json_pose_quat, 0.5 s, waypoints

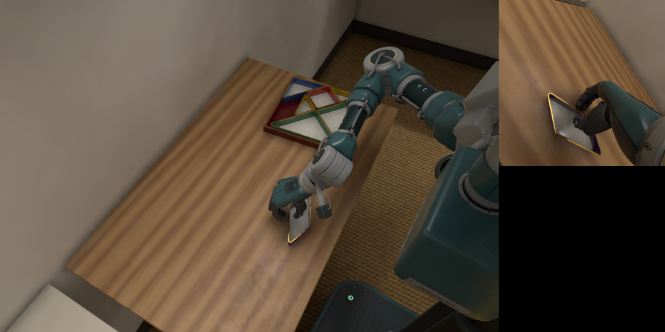R 369 0 29, -11 -6 -99, 86 49 -12, 20, tips 15 29 124, 24 65 125, 6 65 125, -10 40 66, -21 39 59. Camera 167 436 908, 35 -47 -81, -83 -56 -3
{"arm": {"position": [0.369, 0.000, 0.029], "rotation": [0.032, -0.503, -0.862, 0.052], "gripper": 0.020, "thumb": [0.015, 0.029, 0.124], "index": [0.024, 0.065, 0.125], "middle": [0.006, 0.065, 0.125], "ring": [-0.010, 0.040, 0.066], "little": [-0.021, 0.039, 0.059]}}

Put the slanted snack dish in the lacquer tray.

{"arm": {"position": [0.370, -0.001, 0.026], "gripper": 0.013, "thumb": [0.016, 0.038, 0.123], "index": [0.023, 0.061, 0.125], "middle": [0.006, 0.061, 0.124], "little": [-0.021, 0.039, 0.058]}}
